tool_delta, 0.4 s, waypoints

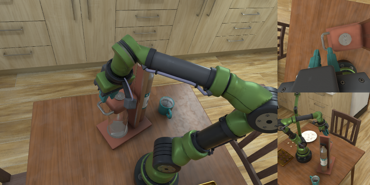R -45 468 385, -24 95 20, 79 7 61, 20. Camera 783, 9 75 65, 99 -11 0

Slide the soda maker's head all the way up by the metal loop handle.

R493496598500500500500
